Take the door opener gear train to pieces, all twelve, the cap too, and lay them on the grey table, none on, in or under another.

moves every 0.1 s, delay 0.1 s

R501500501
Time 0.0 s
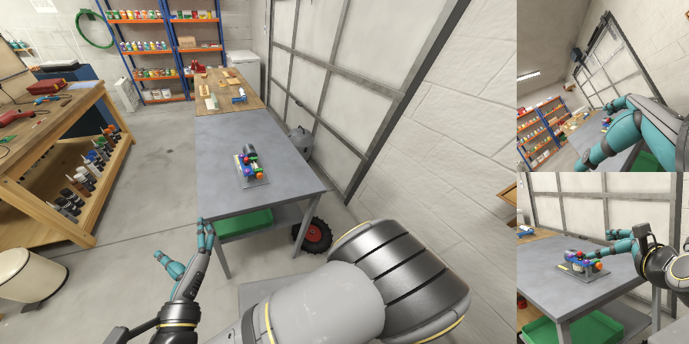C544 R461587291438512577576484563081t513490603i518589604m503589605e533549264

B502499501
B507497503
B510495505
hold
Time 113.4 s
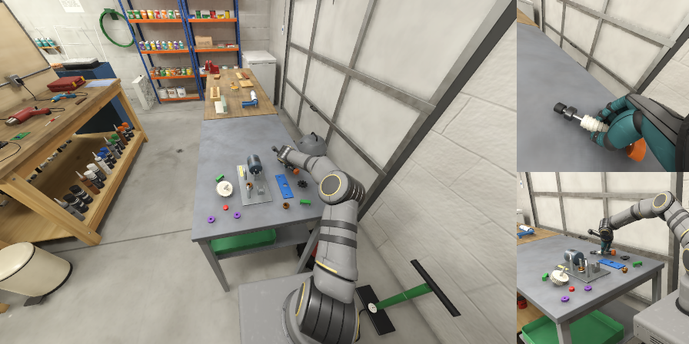C544 R541653422479593530585502553010t512528604i520552605m505550605e554585321

Ri498487495
hold
hold
hold
hold
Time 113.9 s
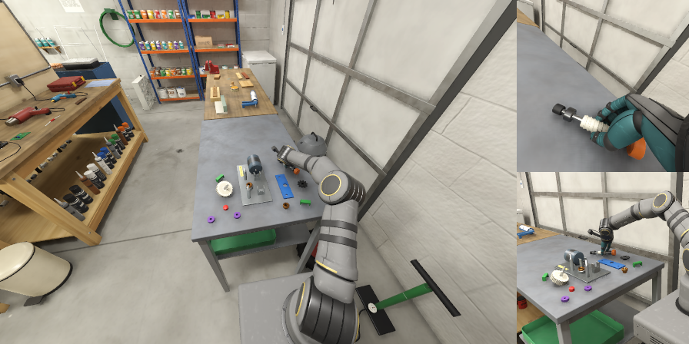C544 R541653422479593530585502553010t512528604i521551605m505550605e554585321

hold
R499500500t502509497i498494498m500496498
Rt501500500i500500501m500499500
Rt500499500i500501500m500501500
Rt500499500i500501500m500502500
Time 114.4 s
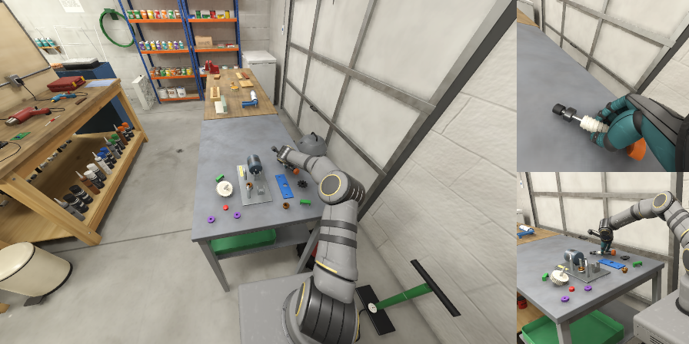C544 R541653422479593530585502553012t512527604i521552606m505550605e554585321

Rt500499499i500502499m500502499
R501498499t500498500i500503500m500503500
R500490499t500491500i500508500m500510500
R498481497t501486500i500512500m500515500
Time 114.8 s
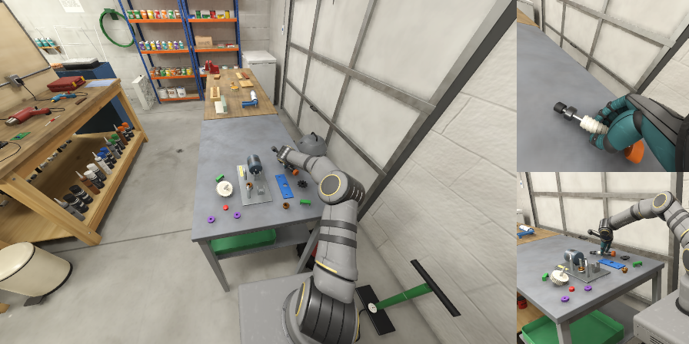C544 R541653422479593530585502553017t512524604i521554605m505553605e554585321

R487473490502501499500t501490500i499510500m500511500
R475471481504502498500m500505500
R462472473504503497500
R457475468503503496500
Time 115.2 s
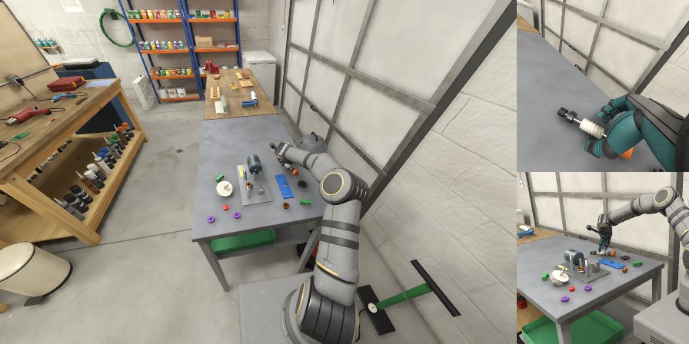C544 R535644418480592534585499552041t513513604i520566606m505566605e551576316

R454477467500504495500
R453478467497503494500
R452479467493503493500
R452481467490503493500
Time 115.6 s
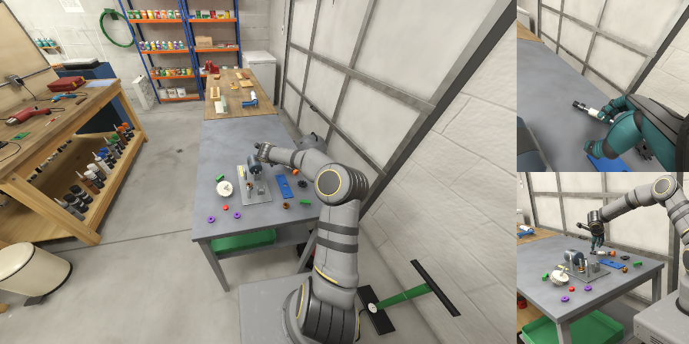C544 R520636406487593534587494548041t513512604i520566606m505566605e543569313

R451484466486503493500
R451487467484503493500
R453491468482503493500
R456494471482503493500
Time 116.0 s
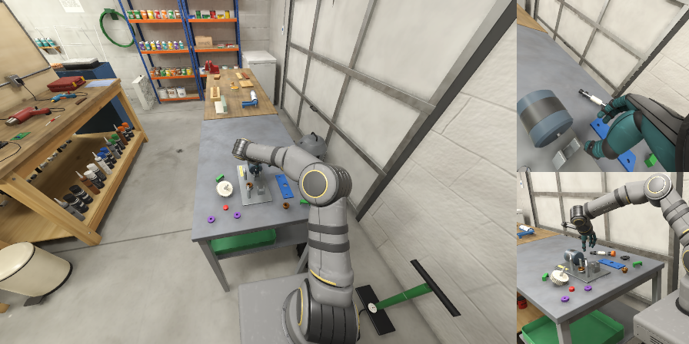C544 R505631396496597522588493546041t513512604i520566606m505566605e536570313

R465497476485502494500
R475499483489501496500
R487500490
hold
